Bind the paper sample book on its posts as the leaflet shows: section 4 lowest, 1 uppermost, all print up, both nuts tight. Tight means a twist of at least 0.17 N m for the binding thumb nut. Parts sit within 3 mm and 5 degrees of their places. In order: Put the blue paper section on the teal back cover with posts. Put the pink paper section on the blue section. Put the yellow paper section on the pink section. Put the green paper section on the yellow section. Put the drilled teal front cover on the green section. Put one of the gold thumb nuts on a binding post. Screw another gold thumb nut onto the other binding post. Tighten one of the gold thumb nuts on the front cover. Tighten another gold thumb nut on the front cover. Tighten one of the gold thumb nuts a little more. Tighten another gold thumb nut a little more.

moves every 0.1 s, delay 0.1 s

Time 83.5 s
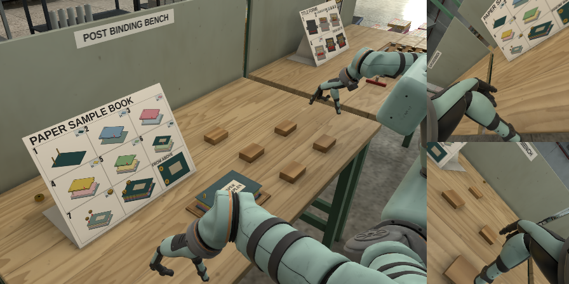C533 R593638517500600500425500566061t513489603i513589604m505537563e686600502 L484642356500600500598500480065t513510603i514411604m504455586e552583293

hold
hold
hold
B501502500
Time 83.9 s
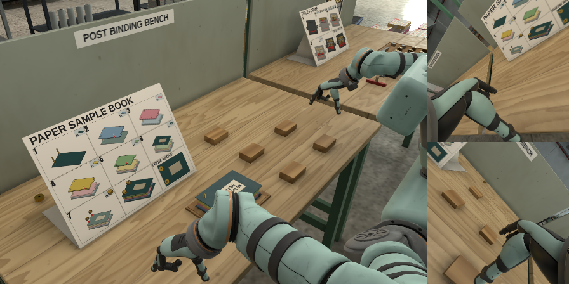C533 R593638517500600500425500566061t513489603i513589604m505537563e686600502 L484642356500600500598500480060t513510603i513412604m505463563e552583293

B506507500
R499498498 B513515500
B519522499
B525529499
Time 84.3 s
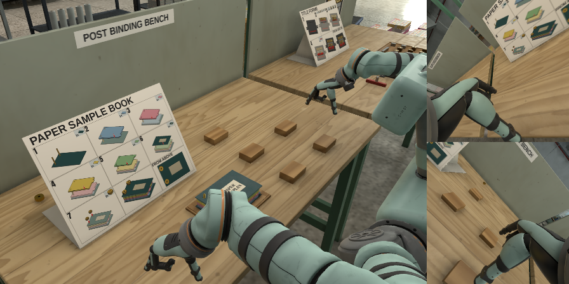C533 R588638516500600500425500566061t513489603i513589604m505537563e681600501 L479641356500600500598500480060t513510603i513412604m505463562e547583292

B531535500
B535540499
B538544499
B541547499
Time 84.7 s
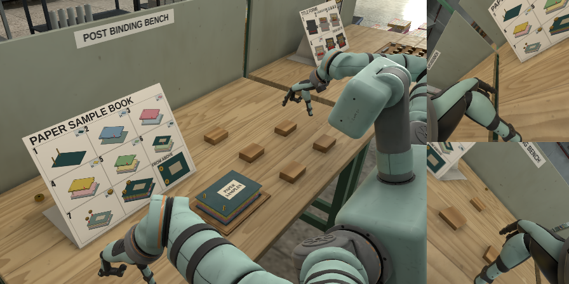C533 R569638513500600500425500566061t513489603i513589604m505537563e661600498 L460641353500600500598500479060t513510603i513412604m505463562e527583290

B543549499
B544550499
B544550499
B542548499
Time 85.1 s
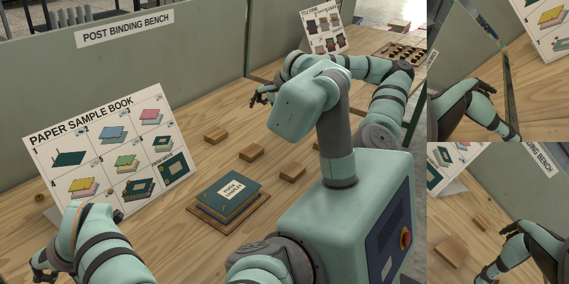C533 R538638509500600500426500567061t513489603i513589604m505537563e633600494 L428642349500600500598500479060t513510603i513412604m505463562e499583286

B539545499
B535541499
B531536499
B526530499
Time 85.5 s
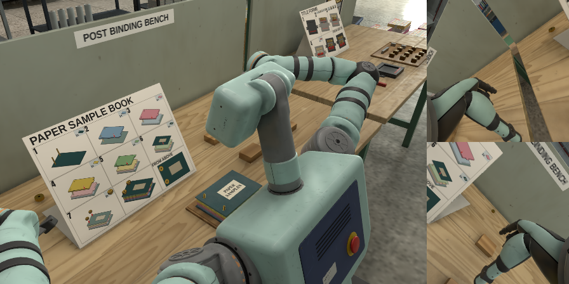C533 R512638505500600500426500567061t513489603i513589604m505537563e608600490 L402642346500600500598500479060t513510603i513412604m505463562e473583282

B521523500
B514516500
B507509500
hold
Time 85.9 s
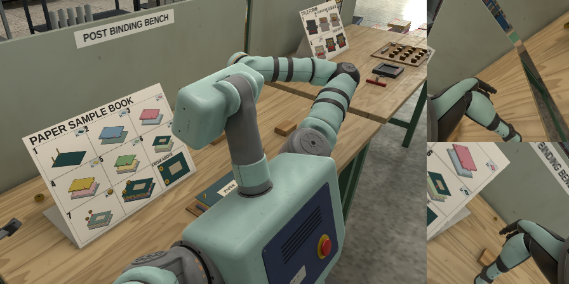C533 R500638504500600500426500567061t513489603i513589604m505537563e594600488 L390642345501600500598499479060t513510603i513412604m505463562e458583280

hold
hold
hold
hold
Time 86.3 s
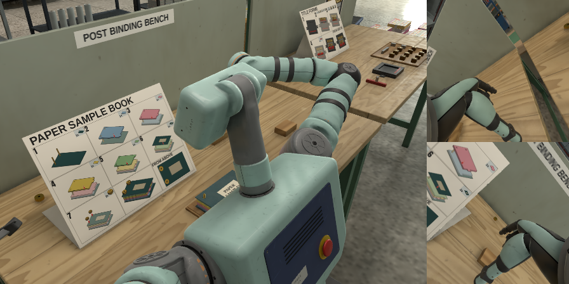C533 R501638503500600500426500567061t513489603i513589604m505537563e593600487 L391641344500600500598500479060t513510603i513412604m505463562e457583280

hold
hold
hold
hold
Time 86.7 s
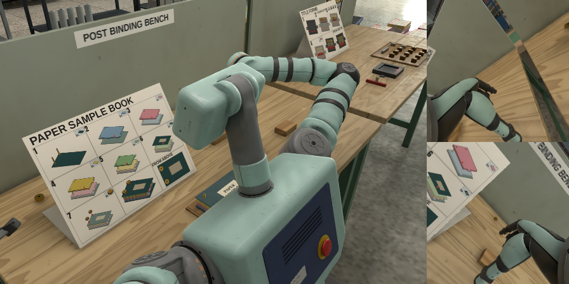C533 R501638503500600500426500567061t513489603i513589604m505537563e593600488 L390642345500600500598500479060t513510603i513412604m505463562e457583280

hold
R492502506t500505502i499489502 L496501510500506500500t500495501i500506501
R484505513500499500500t500511502i499483502 L492504522500514500500t500489501i500511501
R479508517500498500500t500511501i500485501 L487508534500521500500t500487501i500512500
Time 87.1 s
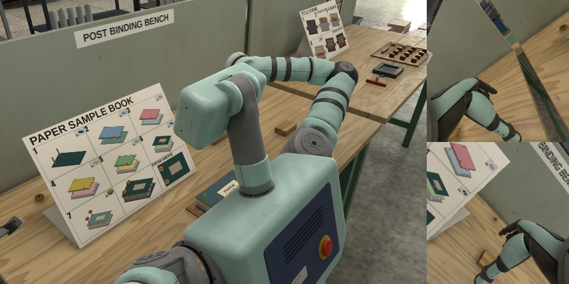C533 R498639506500600500426500567056t513492604i513583605m505537563e591599488 L389642348500600500596500472055t513508604i513417606m505463562e455584280

R478509519t500512500i500489500 L483509542500525500500t500488500i500508499
R477509520500499501500t500509500i500496500 L482509546501528500500t500489500i500508499
R477508520500498501500t500510500i500496500 L482510548501529501500t500496500i500503500
R478508519t500502500i500495500m500500499 L481510549501530501500t500492500i500508500m500500498
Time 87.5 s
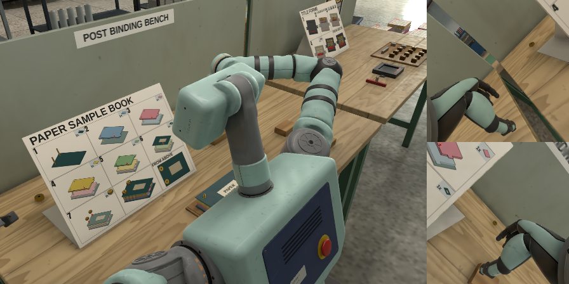C533 R488643514500600499424501565035t513506605i513570606m505537563e582598492 L382647367501600499578499437033t513493605i513429605m505463562e436594285

R478508519501499501500t500499500i500499500 L481510549501530501500t500497500i500503500m499500500
R478509520501499501500t500502500i500500499 L482509549501530501500i500504500
R477509520501498501500i500501500e471500506 L482510549501529501500i500499500m500500501e462537547
R477508519 L481510549501529501500e467534555
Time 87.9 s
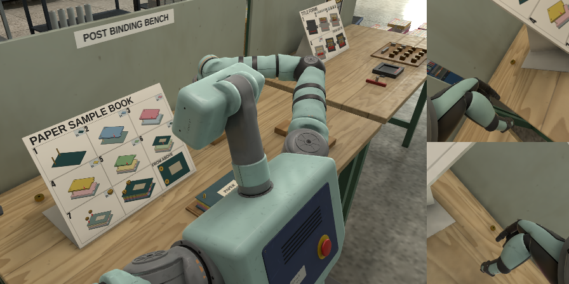C533 R477648524500600500422501563031t513508605i513567605m505537562e571598496 L373652389501600499541499409027t513489605i513434605m505463562e416611299

R478508519501499500500i500497500 L482510549501530501500
R478509520500498500500t500505499i501492499m500500498 L485510546500531501500
R478508520t500501500i500501500m500500501 L490509544500531501500
R478510519501498501500i500503500m500500501 L497509544501526501500
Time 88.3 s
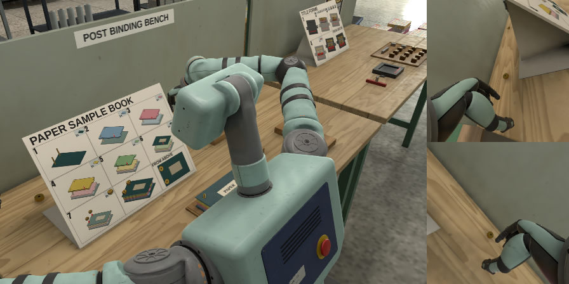C533 R467653533501600499421501561025t513512605i513563605m505537561e558600498 L365657411501600499496499400028t513489605i513433605m505463562e404625325

R479512518 L504510545501519501500
R479513518t500499500 L513511545500513502500
R480514518 L519511542500509502500
R482516515 L520509535501507501500
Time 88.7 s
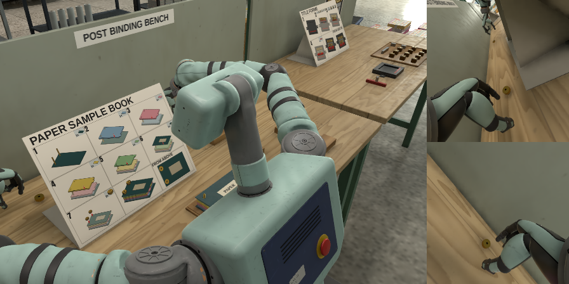C533 R458658541501600499420501560028t513511605i513567605m505537562e546605499 L367662428501600499470500405028t513489605i513433605m505463562e404629352

R485516513 L519507526500506501500
R489513509 L514504517500504500500
R493508504 L510502511501503500500
R498502501
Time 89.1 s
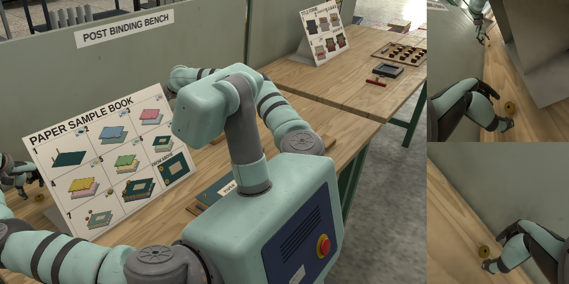C533 R451666547501600499420501560029t513511605i513567605m505537562e535612499 L375666442501600499461500408028t513489605i513433605m505463562e407631363

R501499500
L501498498
hold
hold
hold
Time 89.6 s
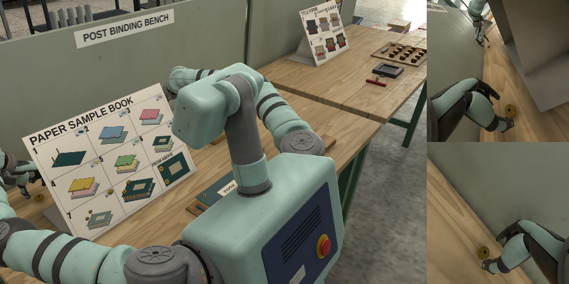C533 R450666548500600500420500560029t513511605i513567605m505537562e534613498 L376667443500600500460500408028t513489605i513433605m505463562e408631364

hold
R501498498 L501498497
hold
hold
hold
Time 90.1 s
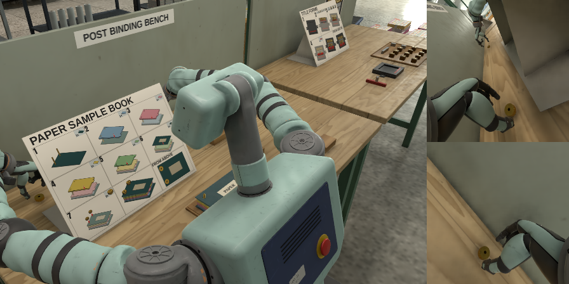C533 R450666548500600500420500560029t513511605i513567605m505537562e534613498 L376667442500600500460500408028t513489605i513433605m505463562e407631364

R501507498e494504498 L502508500
R500516498500499501500e493509499 L502516500
R499516498 L502516500
R500511498 L502512500
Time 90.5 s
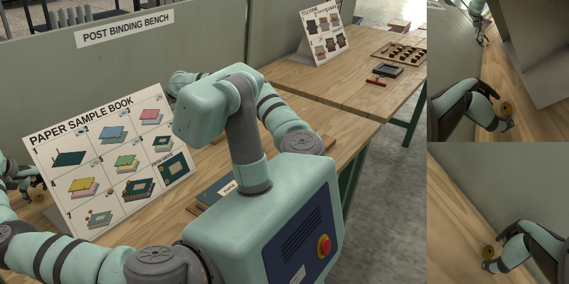C533 R450672548500600500419500559029t513511605i513567605m505537562e533614498 L376672443500600500460500408028t513489605i513433605m505463562e408633364

R501504498 L502504499
hold
L502498498
hold
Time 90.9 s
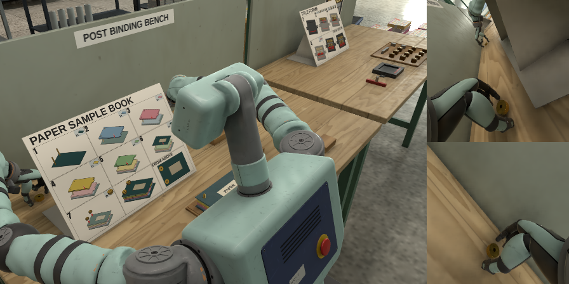C533 R450674547499600500419500559029t513511605i513567605m505537562e533616498 L376674443500600500460500408028t513489605i513433605m505463562e408635364

Rt500503500i500498500 Lt500497500i500503500
Rt500505500i500495500 Lt500495500i500505500
Rt500505500 Li500505500
Rt500505500i500495500 Lt500495500i500505500
Rt500505500i500496500 Lt500496500i500505500
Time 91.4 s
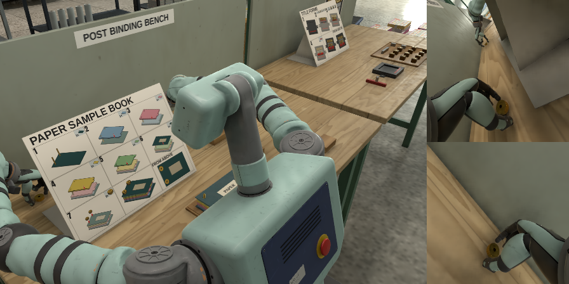C533 R450674547500600500419500559023t513515605i513563605m505537562e533616498 L376674443500600500460500408023t513485605i513437605m505463562e408635364

Rt500505500i500496500 Lt500496500i500505500
Rt500505500i500496500 Lt500496500i500505500
Rt500505500i500496500 Lt500495500i500505500
Rt500505499i500496500 Lt500495500i500505500
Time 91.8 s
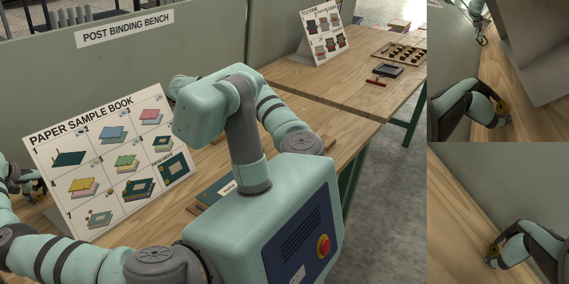C533 R450674547500600500419500559015t513520605i513559605m505537562e533616498 L376674443500600500460500408015t513481605i513442605m505463562e408635364

Rt500505499i500496500 Lt499495500i500505500
Rt500501500i500499500 Lt500498499i500503499
Rt500505499i501495499m500500499 Lt500494498i501506498m500500499
Rt500509497i501491497m500500497 Lt501490497i502510497m500500497
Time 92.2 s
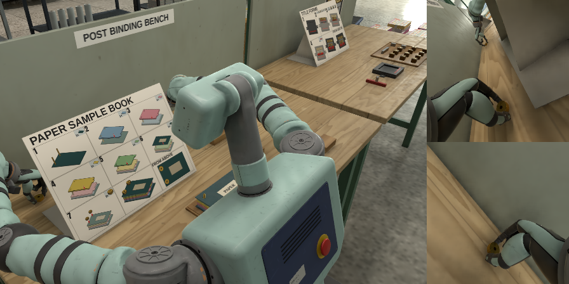C533 R450674547499600500419500559011t513523605i513557606m505537562e533616498 L376674443500600500460500408011t513478605i513445606m505463562e408635364

Rt501511497i501490497 Lt501489497i502510497
Rt501511497i501490497m500500497 Lt501489497i501511497m500500497
Rm500500497 Lm500500497
hold
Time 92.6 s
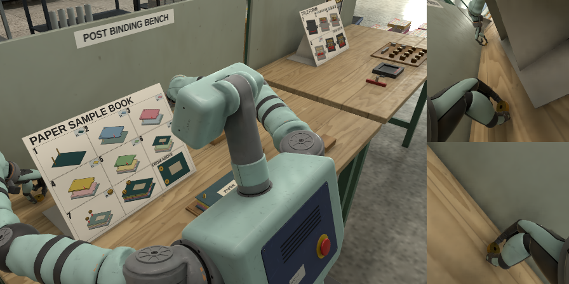C533 R450674547500600500419500559009t513524604i513555605m505537559e533616498 L376674443500600500460500408010t513477604i513446605m505463559e408635364

Rm500500497 Lm500500497
hold
R501497498 L502497499
R501490498m500500498 L502490499m500500498
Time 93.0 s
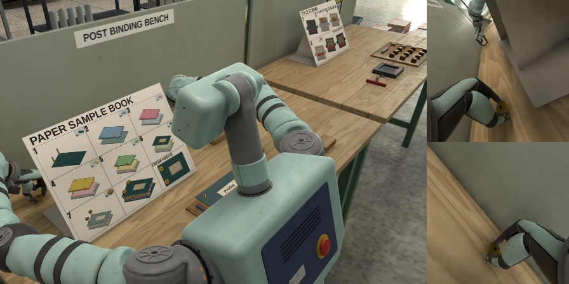C533 R450674547500600500419500559009t513524604i513555605m505537556e533616498 L376674443500600500460500408009t513477604i513446605m505463556e408635364

R502481498 L500482496
R504472495 L494477487500498500500
R507467492500499500500m500501498 L488476477500496500500m500499498e495487488
R514470484500496500500 L483481468500495500500e494489482
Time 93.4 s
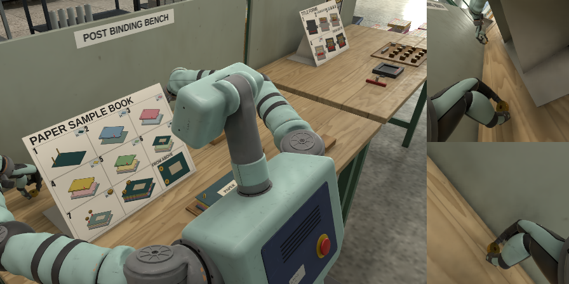C533 R451665546499600500419499559009t513524604i513555605m506537554e535613498 L373667440500600500462500407009t513477604i513446605m506463554e407632363

R521478476500492500500 L481486463500494500500
R526485473500490499500 L484487460500494500500
R527491471499489499500 L490488458500493500500
R527493470499489500500 L501488458500489500500
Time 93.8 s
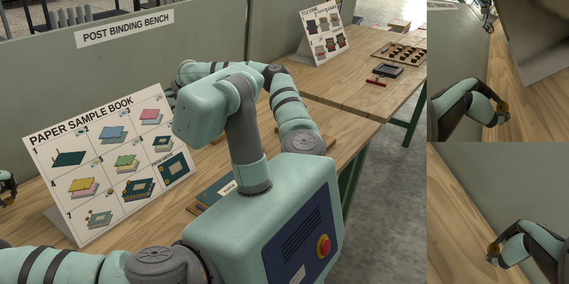C533 R460657536500600501413499549010t513524604i513555605m506538552e548606500 L365661423500600500471500404010t513477604i513446605m505462552e404629350

R528494470499490500500 L512488459500487500500
R528494470499490499500e527495497 L522489462500486499500
R528494471499490499500e525495496 L528490465500486499500
R528495472499490499500e526497495 L530491468500487499500
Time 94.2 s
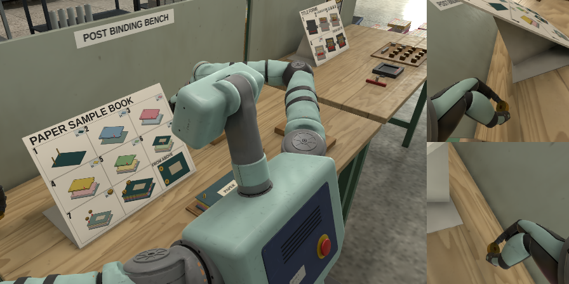C533 R471655523500600501406499535010t513524604i513555605m506538552e564603499 L371656406499600500491500400010t513477604i513446605m505462552e404626325

R526496473499490499500e523499495 L529492471500489499500
R522496476499492500500e520500495 L524493476500491499500
R517496482499494500500e515500496 L519495481499493499500
R510498490499496499500 L511496490500496499500
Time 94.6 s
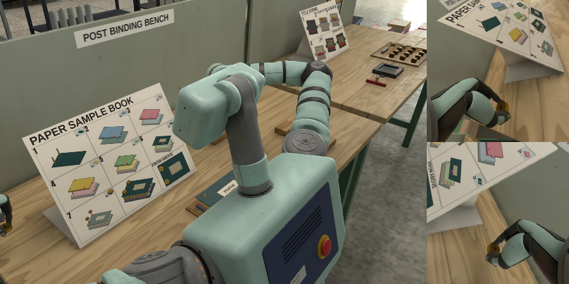C533 R482653512499600501403499522010t513524604i513555605m506538552e576602496 L383654394499600500507500400010t513477604i513446605m505462552e411617305

hold
L500499500500500499500
hold
hold
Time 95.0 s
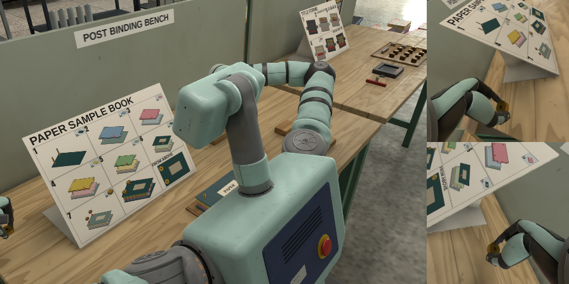C533 R483653511500600500402500520010t513524604i513555605m506538552e578602495 L384653393500600500510500400010t513477604i513446605m505462552e413615302

L502498499
R502497499
hold
hold
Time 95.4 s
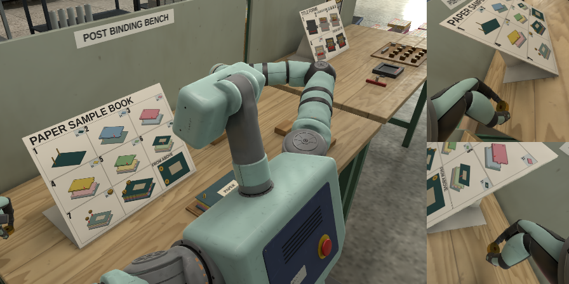C533 R483653511500600500402500520010t513524604i513555605m506538552e579602495 L384653393500600500510500400010t513477604i513446605m505462552e413615302

hold
L502498499 B497499500
B490495500
Lt500490498 B479491500
B469486500
